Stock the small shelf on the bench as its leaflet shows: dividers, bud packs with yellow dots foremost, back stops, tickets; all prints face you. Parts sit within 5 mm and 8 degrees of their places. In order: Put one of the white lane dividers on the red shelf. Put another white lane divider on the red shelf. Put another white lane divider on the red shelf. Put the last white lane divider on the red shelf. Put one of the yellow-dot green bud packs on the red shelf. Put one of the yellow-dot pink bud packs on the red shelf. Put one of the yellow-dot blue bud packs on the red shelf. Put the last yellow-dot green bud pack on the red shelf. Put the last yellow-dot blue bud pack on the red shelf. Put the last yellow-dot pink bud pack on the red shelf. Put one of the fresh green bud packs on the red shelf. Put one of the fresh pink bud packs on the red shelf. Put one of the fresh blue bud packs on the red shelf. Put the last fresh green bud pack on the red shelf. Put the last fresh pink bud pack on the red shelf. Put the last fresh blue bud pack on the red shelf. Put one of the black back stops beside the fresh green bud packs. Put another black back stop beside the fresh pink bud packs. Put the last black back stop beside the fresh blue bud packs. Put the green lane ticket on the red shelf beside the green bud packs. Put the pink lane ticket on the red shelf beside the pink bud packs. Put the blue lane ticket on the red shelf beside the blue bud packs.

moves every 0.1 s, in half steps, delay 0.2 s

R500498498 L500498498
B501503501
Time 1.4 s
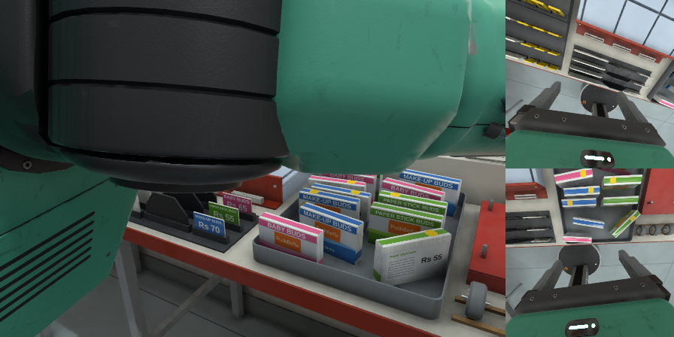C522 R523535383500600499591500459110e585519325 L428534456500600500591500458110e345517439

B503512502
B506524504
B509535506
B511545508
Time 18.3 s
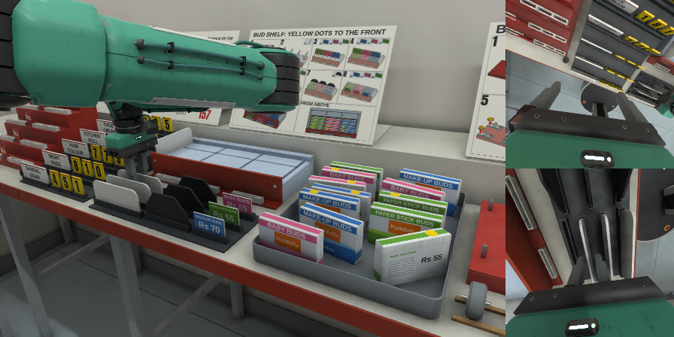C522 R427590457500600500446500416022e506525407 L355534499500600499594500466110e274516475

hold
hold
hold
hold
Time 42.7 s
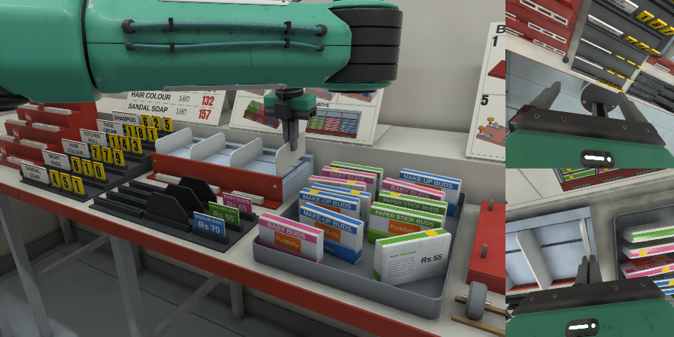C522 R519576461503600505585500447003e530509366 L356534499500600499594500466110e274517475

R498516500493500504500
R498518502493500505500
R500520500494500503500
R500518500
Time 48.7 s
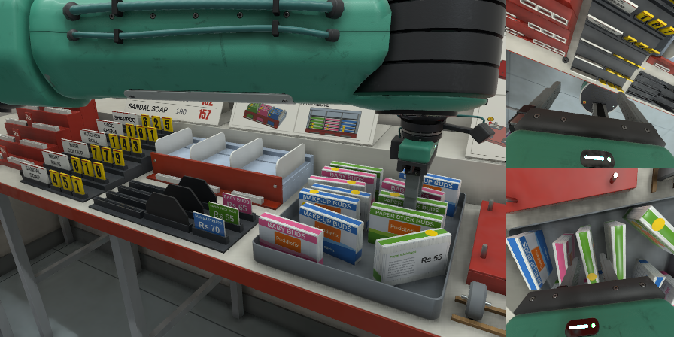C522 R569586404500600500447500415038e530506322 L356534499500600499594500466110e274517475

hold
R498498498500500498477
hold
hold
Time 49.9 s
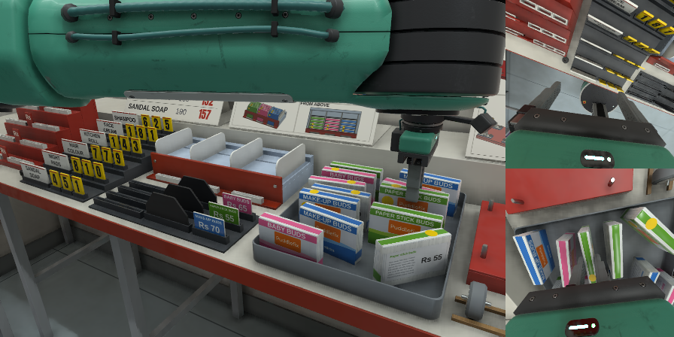C522 R569576404500600500447500415018e530504320 L356534499500600499594500466110e274517475

R462410524
R439428541
R419456555
R410482560e508496541 Le502498502
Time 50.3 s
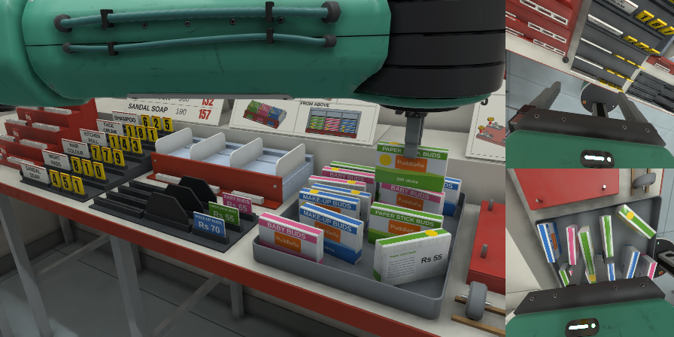C522 R564557408501600500447500415018e530503321 L356533498500600500594500466110e274517475

R408494563500500502500
R408496563
R406498563
R406498563
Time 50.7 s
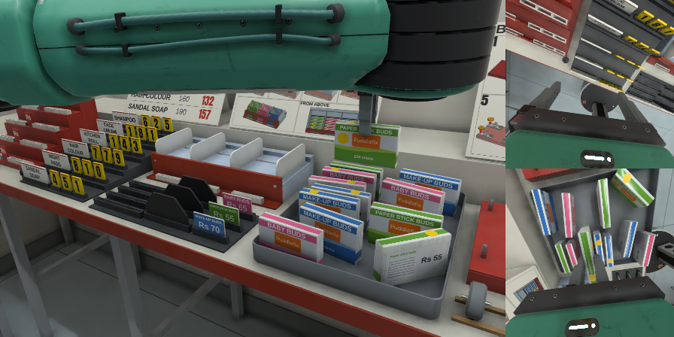C522 R546553421500600500447500415018e532502329 L356534499500600499594500466110e274516475

R406498563
R406496561e504498571
R408496561
R408496563
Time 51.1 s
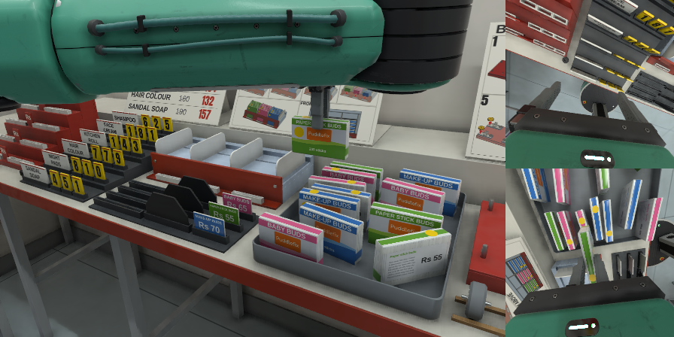C522 R526554435500600500447500415018e532503343 L356534499500600499594500466110e274516475

R406498563
R406496563
R406496563
R406498563e479496592
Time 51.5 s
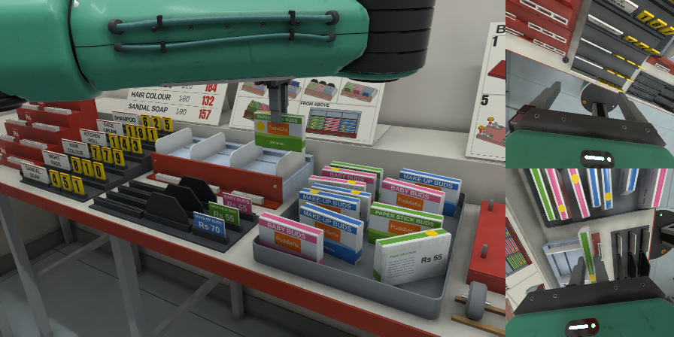C522 R507553448500600500447500415018e531504360 L356534499500600500594500466110e274516475

R406498563
R410496562500500502500
R410498560
R408498561
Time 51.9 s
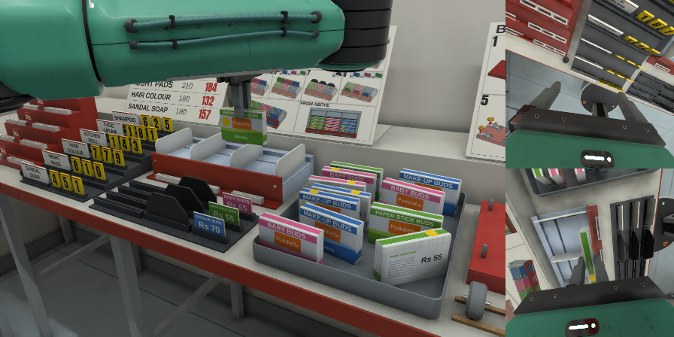C522 R487553462500600500447500415018e526503379 L355534499500600499594500466110e274516475

R406496563
R406496563
R410498560
R412498560
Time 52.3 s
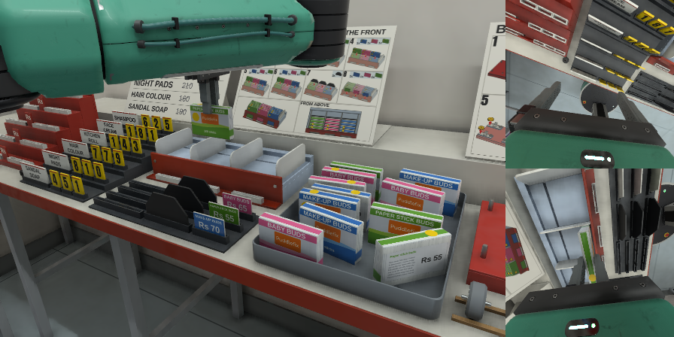C522 R468553476500600500447499415018e516504398 L355534499500600499594500466110e274516475

R423498552
R435496543
R455496529
R472500516
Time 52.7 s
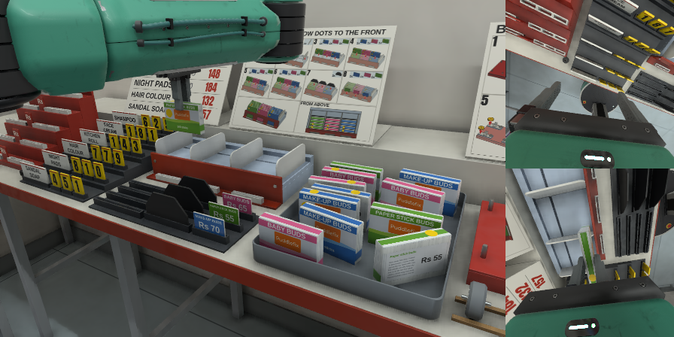C522 R450553488500600500447500415018e504504413 L355534499500600499594500466110e274516475

R489508506
R498518500
R502524498
R502524498
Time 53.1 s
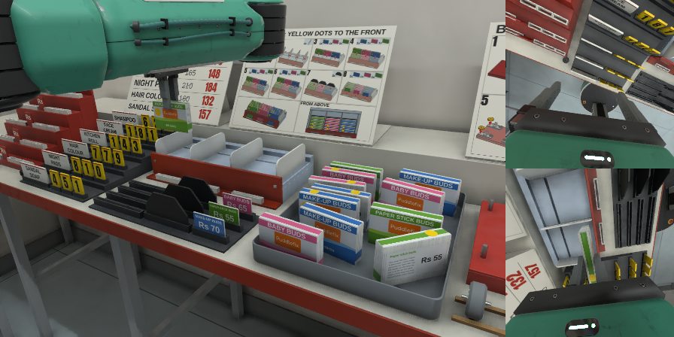C522 R445554492500600500447500415018e501505416 L355534499500600499594500466110e274516475

R500514498
hold
hold
hold
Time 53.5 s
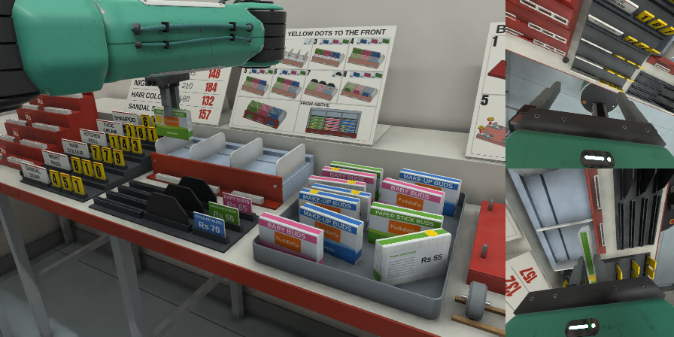C522 R445559492500600500447500415018e501506416 L355534499500600499594500466110e274516475

hold
hold
R503498495
hold
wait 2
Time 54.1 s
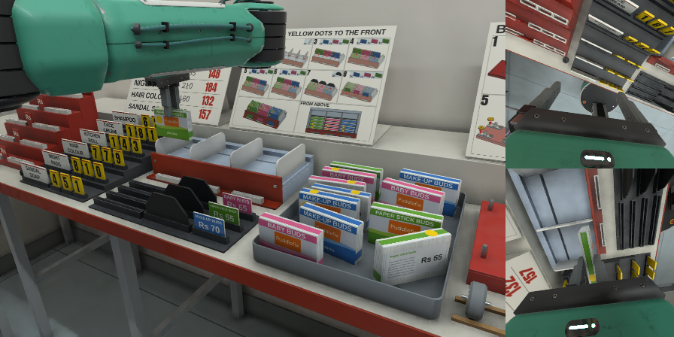C522 R445559491500600500447500415018e501506416 L355534499500600499594500466110e274516475

hold
hold
R502498498
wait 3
R500514498
R501532496
R501544496
R499546494
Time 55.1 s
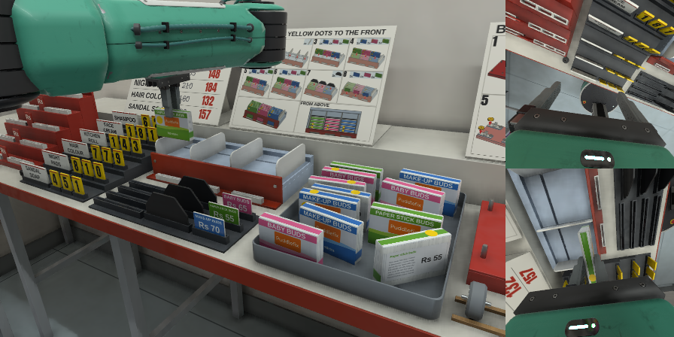C522 R445561491500600500447500415018e501508415 L355534499500600499594500466110e274516475

R497542494
R498534492e498510500
R499522494e496506503
R499514494
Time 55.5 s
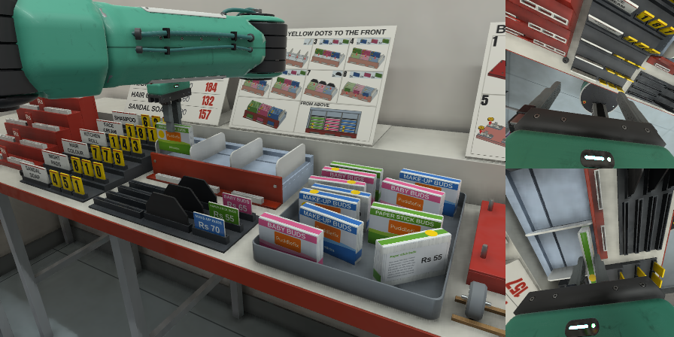C522 R445571491500600500447500415018e501512415 L355534499500600499594500466110e274516475

R499512494
R499508496
R500504498
hold
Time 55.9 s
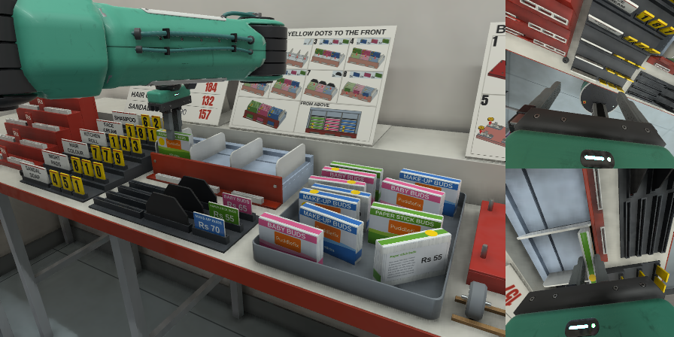C522 R445574490500600500447500415018e501513415 L355534499500600499594500466110e274516475

hold
R500500498500500502515
R500500498500500502509
hold
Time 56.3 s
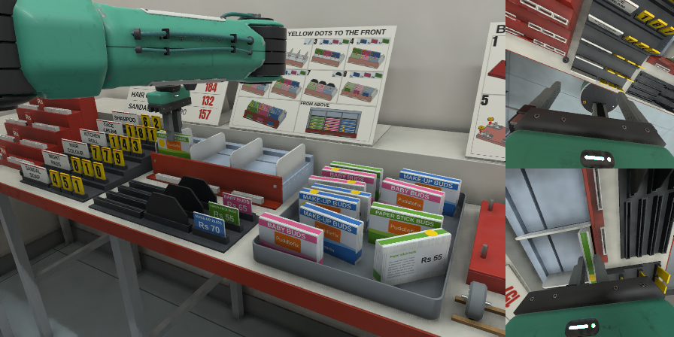C522 R445574490500600500447500415018e501513415 L355534499500600499594500466110e274516475

hold
R502488498
R502472498
R501464496
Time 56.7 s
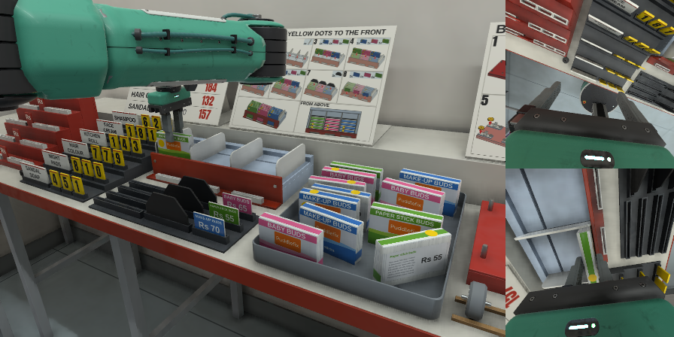C522 R445575490499600500447500415027e501513415 L355534499500600499594500466110e274516475

R505466493500504500500
R521476484500518500500
R545488469500540500500
R570496454500558500500
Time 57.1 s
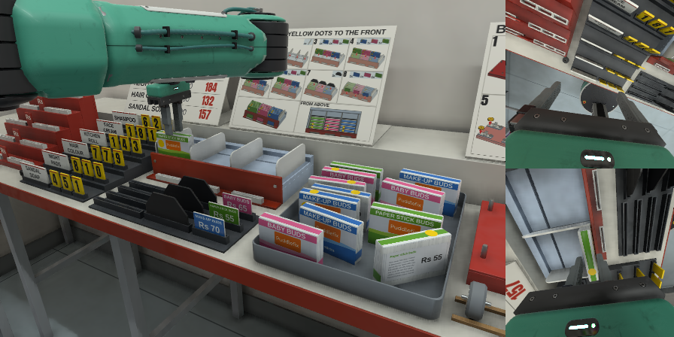C522 R446568489499600500445500417027e503510413 L355534499500600499594500466110e274516475

R587500442500574500500
R596500436500582500500
R596498436498584500500
R596498436498584500500
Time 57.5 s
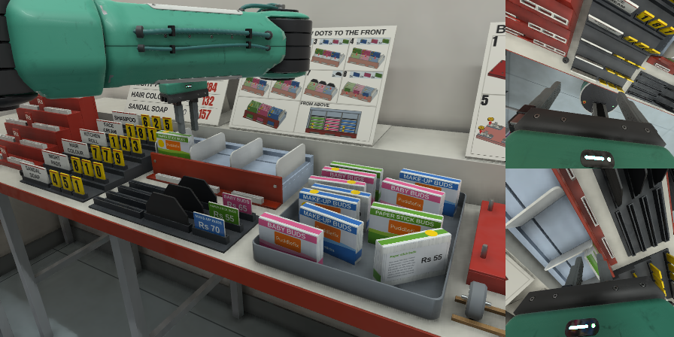C522 R461568480500600501413500450027e515511399 L355534499500600499594500466110e274516475

R594500437498584500500
R596500436500584500500
R596498436500584500500e534490416
R596498436500584500500
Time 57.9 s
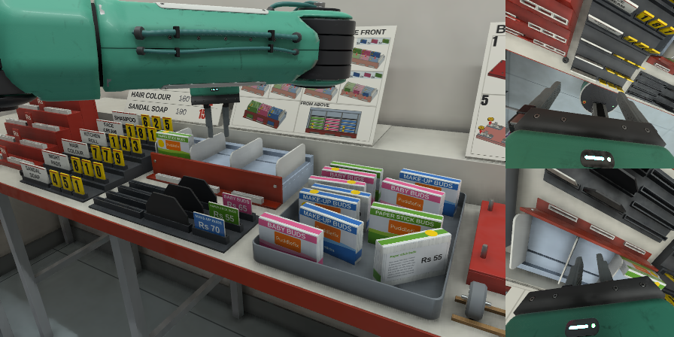C522 R481568467500600500400500510027e525511380 L355534499500600499594500466110e274516475

R596498436500584502500
R593498435498582502500
R596498436498584500500
R596498436498584500500
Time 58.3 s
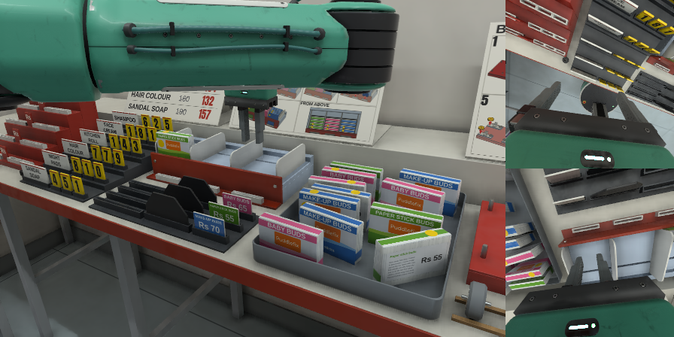C522 R502568453499600501425499566027e531509361 L355534499500600499594500466110e274516475

R594498437500584500500
R592498437500582500500
R594498437500582500500
R588498440498578500500
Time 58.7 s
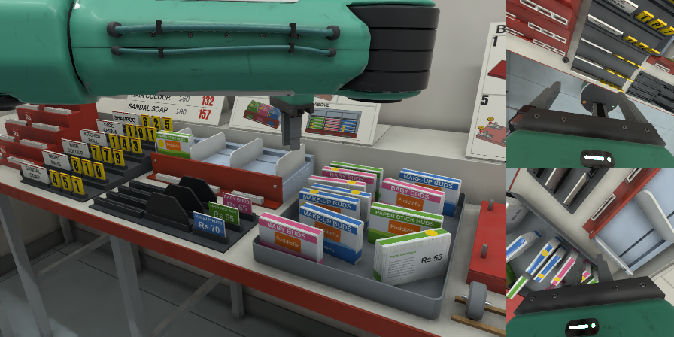C522 R522568440500600501477499597027e532508345 L356534499500600499594500466110e274516475

R577498448498570500500
R559502460500554500500
R539508472500536500500
R519524484500520498500
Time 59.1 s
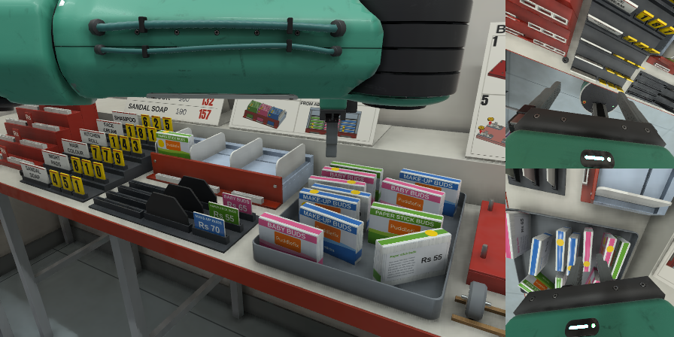C522 R540568429499600500531500595027e532507334 L356534499500600500594500466110e274516475

R507548495500508498500
R502554498e502502512
R498540498e500504512
R498518500e500506510
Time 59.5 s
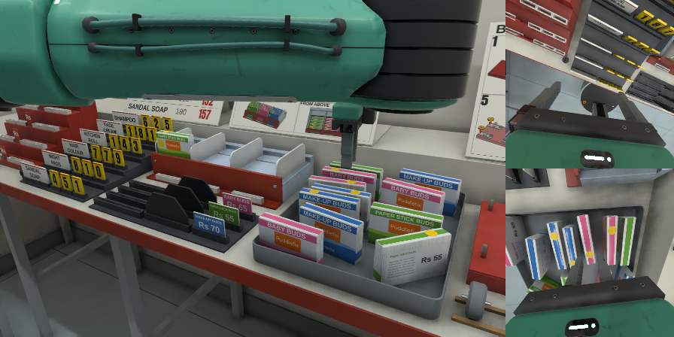C522 R545576426500600500543500590027e532507334 L356534499500600500594500466110e274516475

Le504502501
R498500498
hold
hold
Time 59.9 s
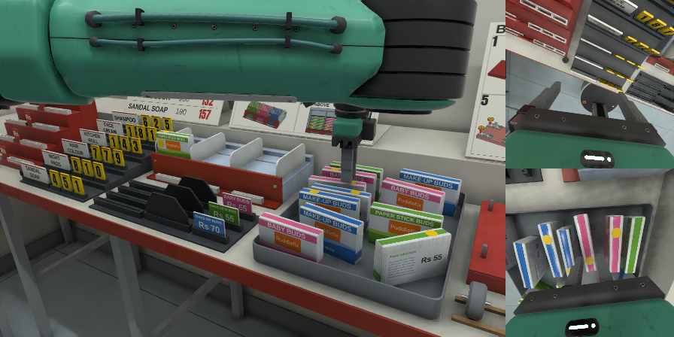C522 R545580426500600500543500590027e532509334 L356534498500600500594500466110e274517475

hold
hold
R494496499
hold
hold
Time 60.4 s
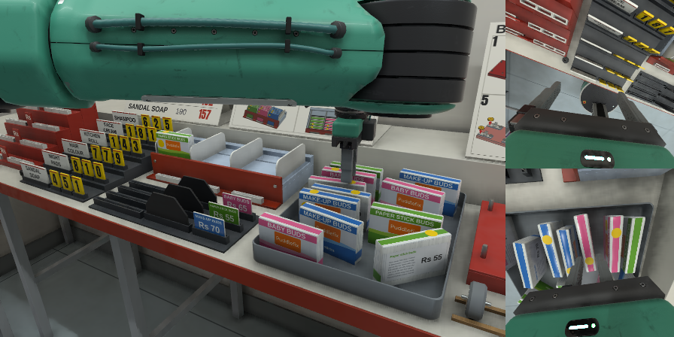C522 R544580426500600500543500590027e532509334 L356534499500600500594500466110e274517475

R498498498
hold
R498498498500500500505
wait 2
R498498498500500500497
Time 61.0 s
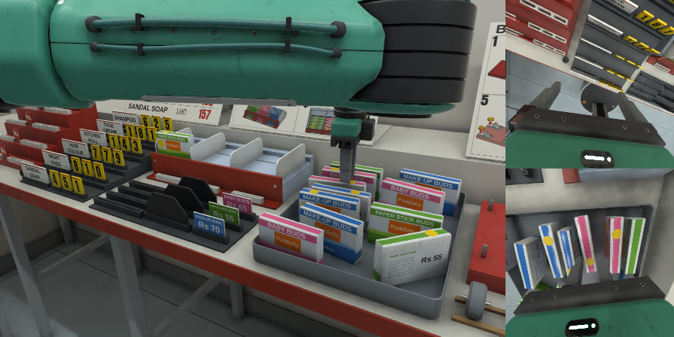C522 R544580426500600500543500590032e532509334 L356534499500600499594500466110e274517475

hold
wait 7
R496498499
R494502499
R496512499
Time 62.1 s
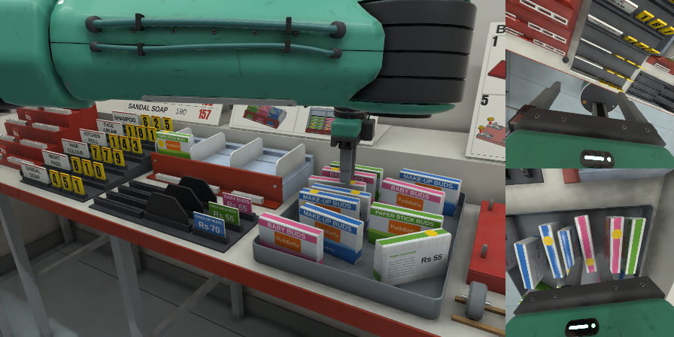C522 R544580426500600500543500590029e532509334 L356534499500600500594500466110e274517475

R498522498e500502512
R498522500e500502512
R498518500e502498508
R498510498e501500504
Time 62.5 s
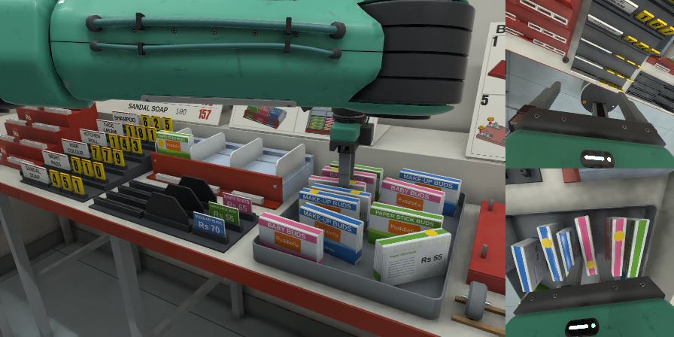C522 R544584426500600500543500590029e532509335 L356533499500600500594500466110e274516475

Re500502502
hold
hold
R498496500500502500486
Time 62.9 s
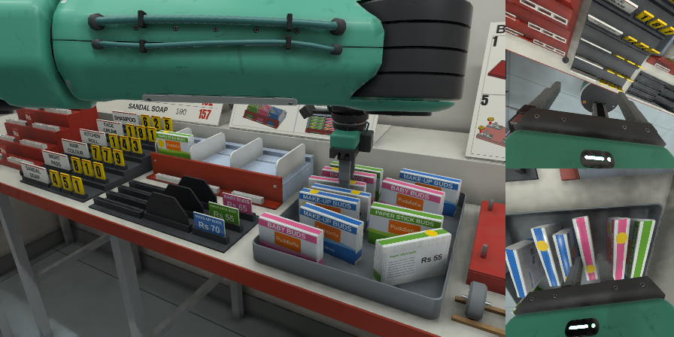C522 R544586426500600500543500590029e532509335 L356534499500600499594500466110e274517475

hold
hold
R498498498
R498496498
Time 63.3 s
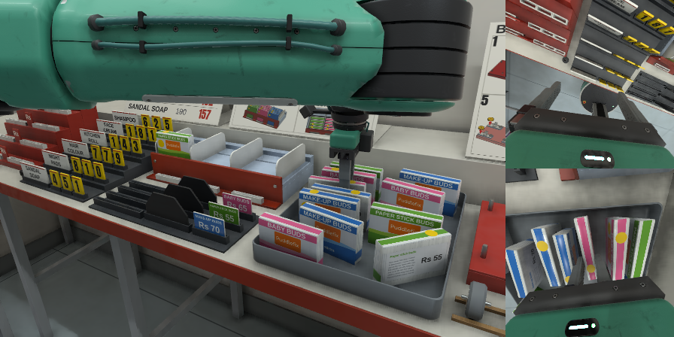C522 R544586426500600500544500590019e532509335 L356534499500600500594500466110e274517475

R498482498500500498496
R498462498
R496430499502498500500
R490406500500494500500
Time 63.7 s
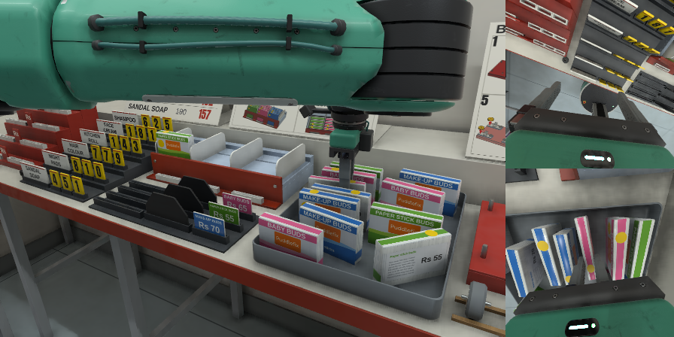C522 R544584426500600500544500590018e532508335 L356534499500600499594500466110e274517475

R478394511500478500500
R460398524500458500500
R442414538500436500500
R429436544500422500500
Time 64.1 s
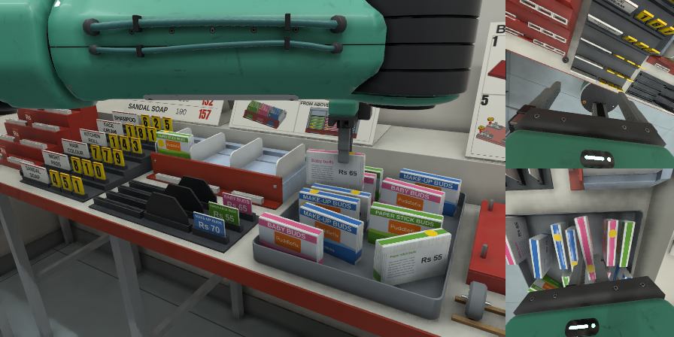C522 R541565428500600501533499594018e532505335 L356533498500600500594500466110e274517475

R424464548500416498500
R424486548500416498500
R424496550500416500500e498496564
R424498550500416500500
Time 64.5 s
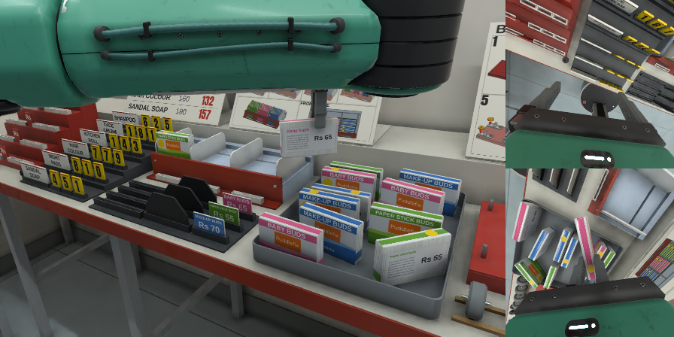C522 R527554438501600500477500597018e532505345 L356534499500600499594500466110e274517475

R426498549502416500500
R424498550500416500500
R424496550500414500500
R424498550502414500500
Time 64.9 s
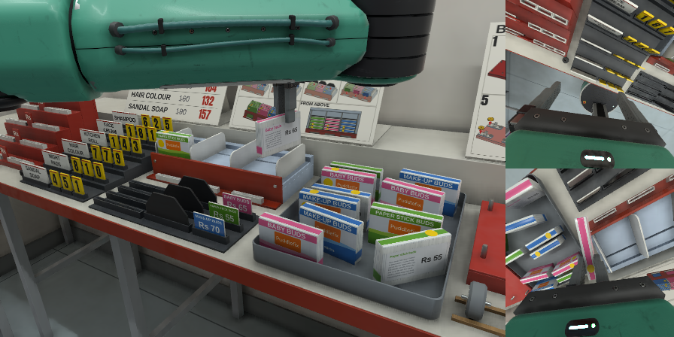C522 R511554448500600500425500566018e531505359 L356534499500600500594500466110e274517475

R424498548502416500500
R424496548500416500500
R424496550500416500500e476496574
R426498549502414500500
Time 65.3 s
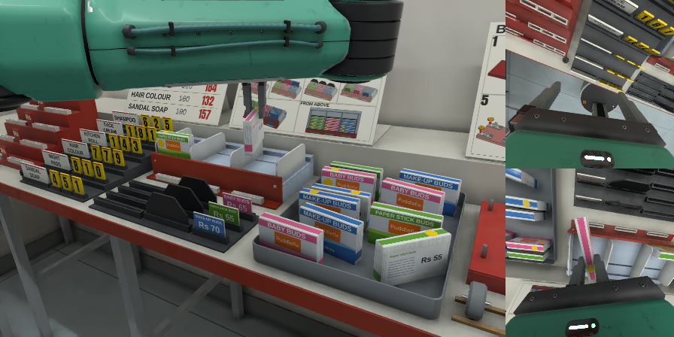C522 R495554459500600500400500508018e528506373 L356534499500600500594500466110e274517475

R426498547502414498500
R426498547502416498500
R433496544500424500500
R442498536500436500500
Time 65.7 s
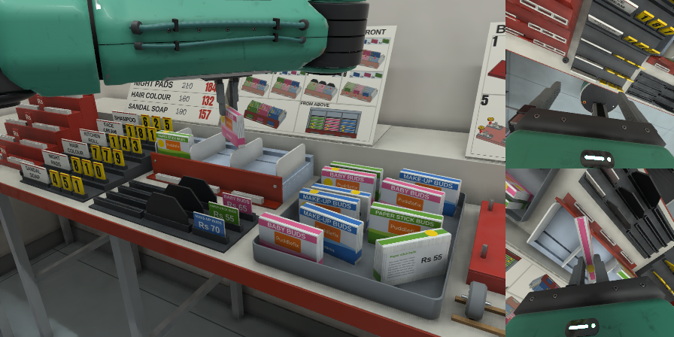C522 R479554470500600500415500448018e521505388 L355534499500600500594500466110e274516475

R460498524502454500500
R474500515502470500500
R489506506500486500500
R496516501
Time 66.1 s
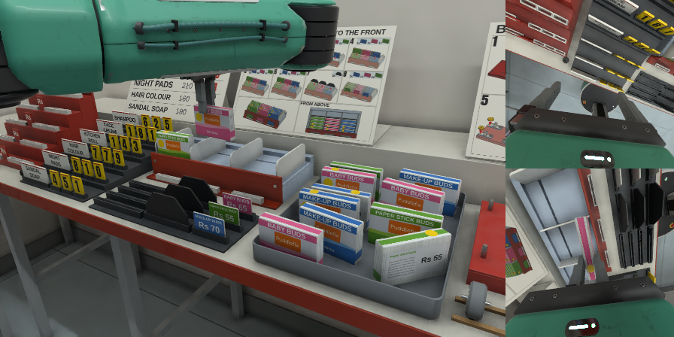C522 R469554477500600500443500418018e517506397 L355534499500600499594500466110e274516475

R500524498
R500524498
R500514498
R499504496500498500500
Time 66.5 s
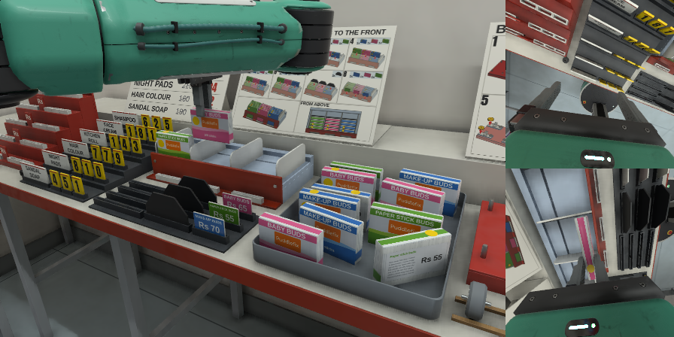C522 R468558478500600500447500415018e516508397 L355534499500600499594500466110e274516475

hold
hold
hold
hold
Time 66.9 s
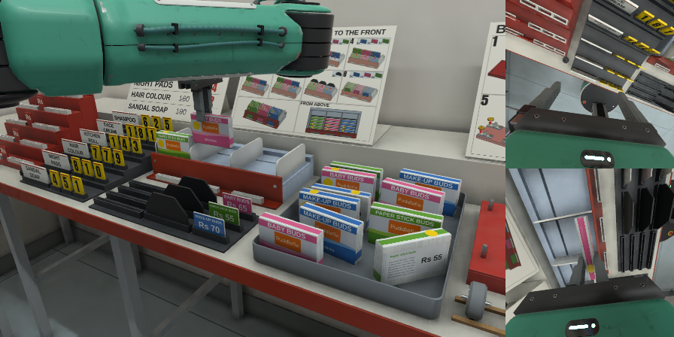C522 R468559478500600500447500415018e516508397 L355534499500600499594500466110e274516475

R502498498
hold
R502498498
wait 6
R497514496
R497530494500502500500
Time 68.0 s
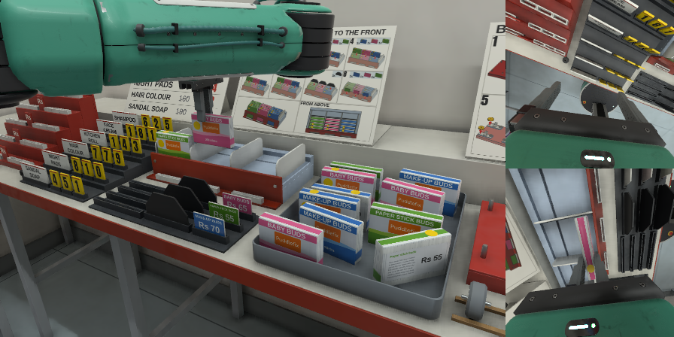C522 R468559478500600500447500415018e516508397 L355534499500600499594500466110e274516475

R497542494
R497544496
R497542494
R499532494
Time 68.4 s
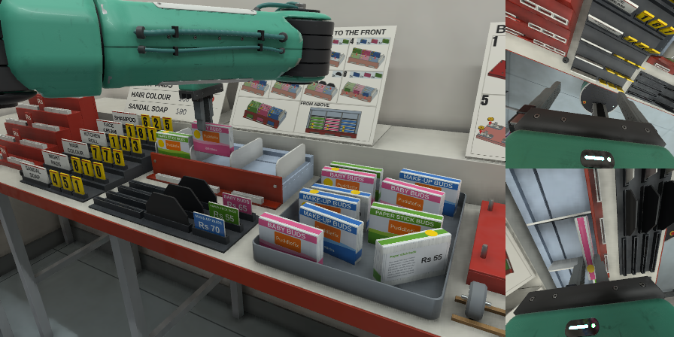C522 R467567477500600500447500415018e516512397 L355534499500600499594500466110e274516475

R498524492
R496516493
R497510496
R500508498
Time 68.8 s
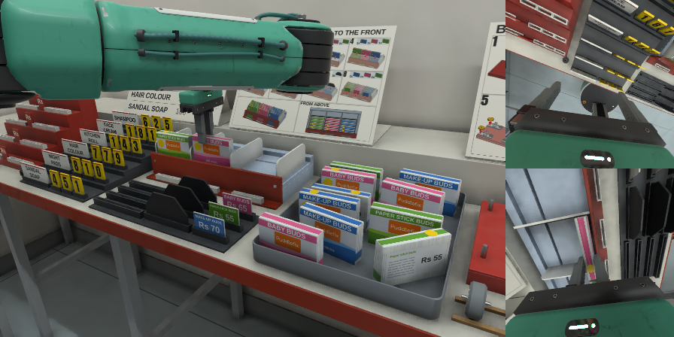C522 R467573476500600500447500415018e516515396 L355534499500600499594500466110e274516475

hold
hold
hold
R500498498500500500500
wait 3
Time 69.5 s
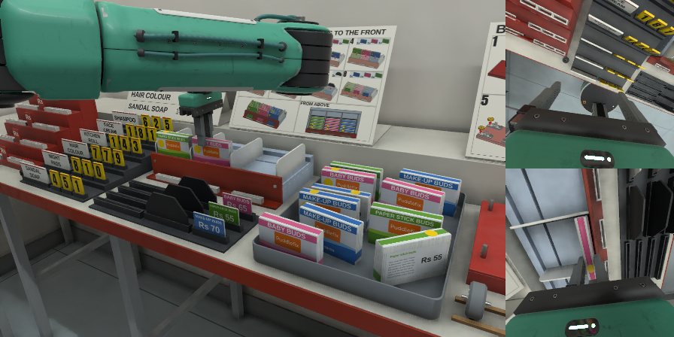C522 R467574476500600499447500415018e516515396 L355534499500600499594500466110e274516475

R500498498500500500515
R500498498500500500509
hold
hold
hold
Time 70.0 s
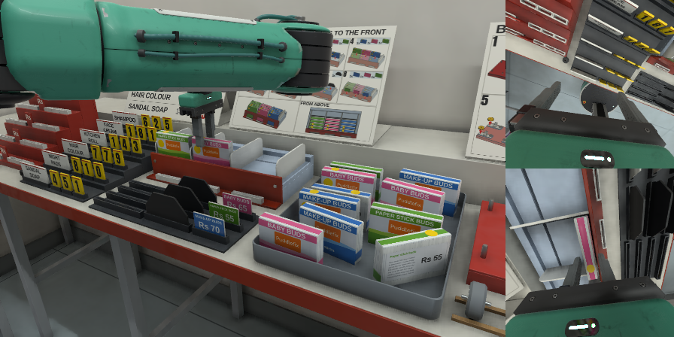C522 R467574476501600499447500415027e516515396 L355534499500600499594500466110e274516475

R500488498
R500476498
R501468496502500500500
R505468493
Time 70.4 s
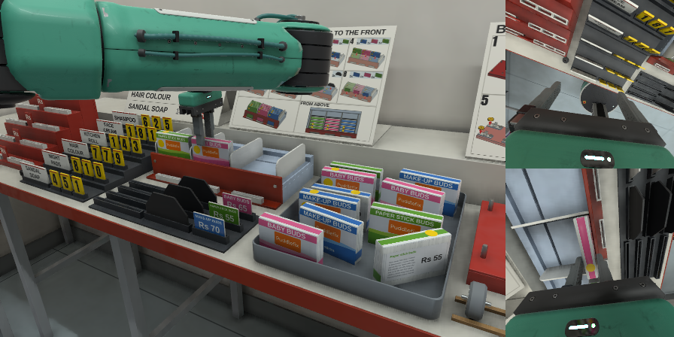C522 R467572476501600499447500415027e516514396 L355534499500600499594500466110e274516475

R520478480
R538490464
R559498446
R570500433
